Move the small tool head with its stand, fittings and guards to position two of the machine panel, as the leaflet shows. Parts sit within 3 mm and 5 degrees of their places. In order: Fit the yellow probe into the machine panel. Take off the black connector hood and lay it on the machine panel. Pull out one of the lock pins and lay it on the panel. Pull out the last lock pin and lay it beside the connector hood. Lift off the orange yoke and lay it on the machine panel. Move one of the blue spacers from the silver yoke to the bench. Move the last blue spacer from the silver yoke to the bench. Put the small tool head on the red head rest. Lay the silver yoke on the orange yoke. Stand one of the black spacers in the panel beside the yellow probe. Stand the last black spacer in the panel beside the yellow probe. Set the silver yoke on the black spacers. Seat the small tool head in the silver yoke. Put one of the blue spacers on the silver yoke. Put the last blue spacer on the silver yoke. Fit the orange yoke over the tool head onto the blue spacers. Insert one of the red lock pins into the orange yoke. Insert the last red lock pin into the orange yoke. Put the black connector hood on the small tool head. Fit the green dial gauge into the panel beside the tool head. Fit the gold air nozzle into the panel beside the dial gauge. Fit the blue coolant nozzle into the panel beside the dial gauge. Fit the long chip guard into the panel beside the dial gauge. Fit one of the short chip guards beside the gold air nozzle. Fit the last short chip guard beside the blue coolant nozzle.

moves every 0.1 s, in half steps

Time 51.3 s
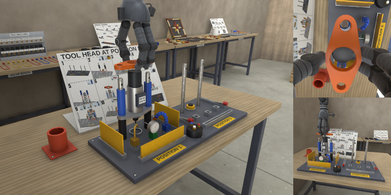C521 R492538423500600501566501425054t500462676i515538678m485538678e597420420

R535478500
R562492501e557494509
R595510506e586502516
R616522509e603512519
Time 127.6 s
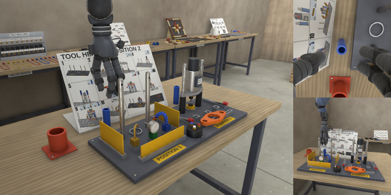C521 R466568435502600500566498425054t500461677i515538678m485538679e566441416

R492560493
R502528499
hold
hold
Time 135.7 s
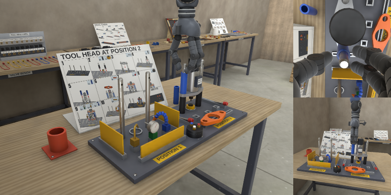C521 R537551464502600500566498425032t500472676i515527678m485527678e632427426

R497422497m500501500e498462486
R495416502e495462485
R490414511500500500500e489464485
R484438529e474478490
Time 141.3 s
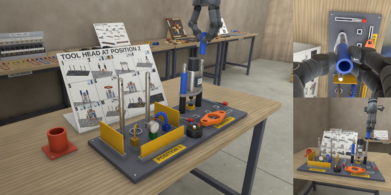C521 R558527482502600499566498425015t500481676i515518678m485518678e646419422

R501496497
R501496497
R500496496
hold
hold
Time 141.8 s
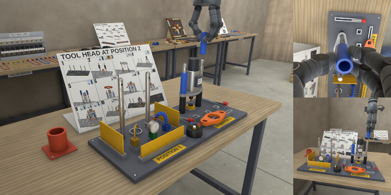C521 R558527482502600499566498425015t500481676i515518678m485518678e646419422

hold
R498514496499500498500
R498530496498500496500
R499532498
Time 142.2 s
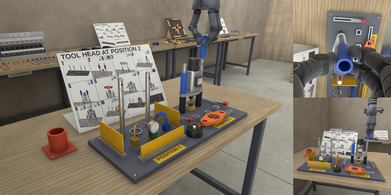C521 R558532482503600498566496425015t500481676i515518678m485518678e644421423

R499524498
R500528496
R499538494
R498562496
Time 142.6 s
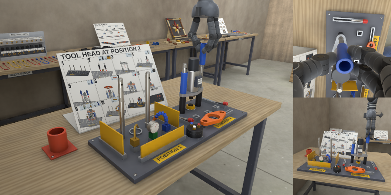C521 R558539482504600498566496425015t500481676i515518678m485518678e644425425

R499584498e490546518
R501594497e491552519
R498588496e493552519
R500568496e495540513
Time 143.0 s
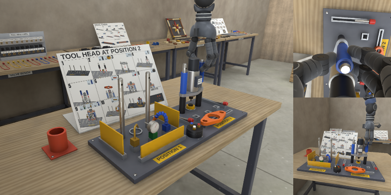C521 R558559482504600498566496425015t500481676i515518678m485518678e642434428

R500544496e495530509
R500518496
hold
hold
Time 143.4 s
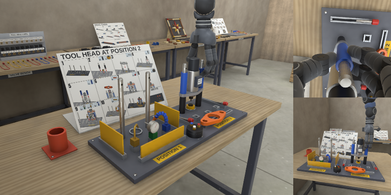C521 R558563482503600498566496425015t500481676i515518678m485518678e642437429

R499498498
Rt500505498i500495498m500496498
Rt500502500i500498500m500499500
R498496496t500499500i500501500m500501500
R498494496t500498500i500502500m500502500
R501492497t500497500i500503500m500503500
R501474497t500496500i500504500m500504500
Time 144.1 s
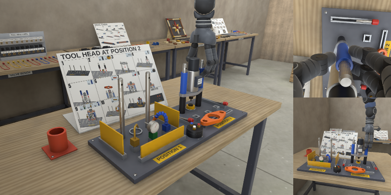C521 R558563482503600498566496425020t500478676i515520678m485520678e642437429

R498454496t500488500i500513500m500512500
R498436496t500480500i500520500m500520500
R500432496t500479500i500522500m500522500
R501428497t500485500
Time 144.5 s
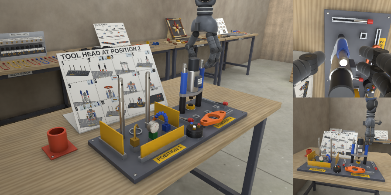C521 R558550482503600499566497425061t500457676i515541678m485541678e644431427

R500428496500500500500e500468489
R505420491501500502500e509462485
R509418481
R520438461501500502500
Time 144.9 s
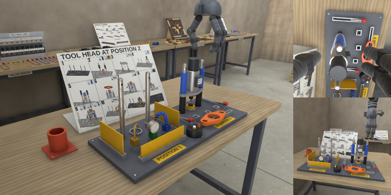C521 R559534480502600499566498425071t500453676i515546678m485545678e648423423

R528466439
R533504417501500502500
R534530399e568518491
R531558394500500500500e557528496
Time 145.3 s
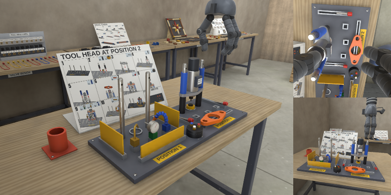C521 R566537462501600501566500425071t500453676i515546678m485545678e662423420

R522572398e540534502
R511590407
R500602421
R490612443
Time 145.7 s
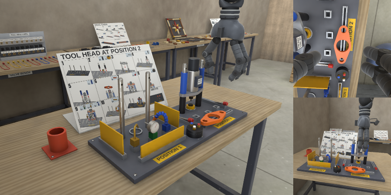C521 R568557444501600501566500425071t500453676i515546678m485546678e667431422

R483620462e468558527
R478616481
R480604494
R486578498e487566519
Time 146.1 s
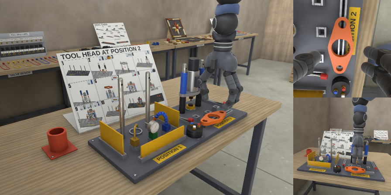C521 R564580441502600500566499425071t500453676i515546678m485546678e660443427

R493552499e499564513
R498524501e510546507
Re505520502
R499496498
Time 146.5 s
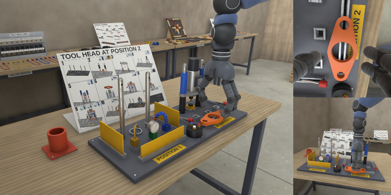C521 R564586441501600500566500425071t500453676i515546678m485546678e660451429

hold
hold
hold
R499498498
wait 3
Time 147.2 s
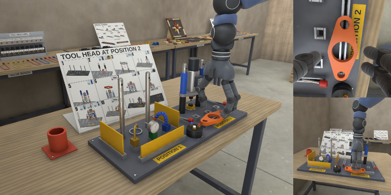C521 R564586441501600500566500425071t500453676i515546678m485546678e660451429

R499514498
R499532498
R499540498
R499534498
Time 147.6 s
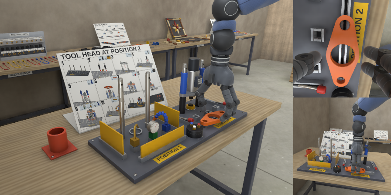C521 R564591442501600500566500425071t500453676i515546678m485546678e658454430

R499518498
hold
R499496498
hold
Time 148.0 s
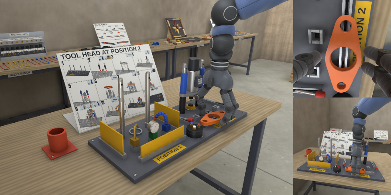C521 R564594442501600500566500425071t500453676i515546678m485546678e658456430

Rt500504500i500496500m500496500
Rt500512500i500488500m500488500
R499498498t500512500i500488500m500488500
Rt500502500i500498500m500498500
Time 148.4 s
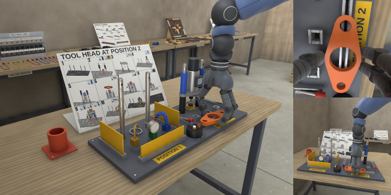C521 R564594442501600500566500425056t500460677i515538678m485538678e658456430

R498498496t500506499i500496499m500496499
Rt500514496i500490497m500490497
Rt500519495i500486497m500486497
hold
Rt500520495i500484497m500484497
R501492497
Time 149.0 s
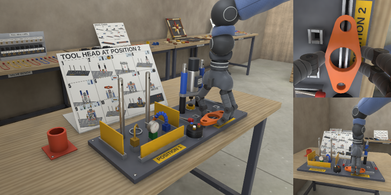C521 R563594442501600500566500425054t500462676i515538678m485538678e658456430

R501474497
R498448496
R492416493e505458491
R484392490e506444489
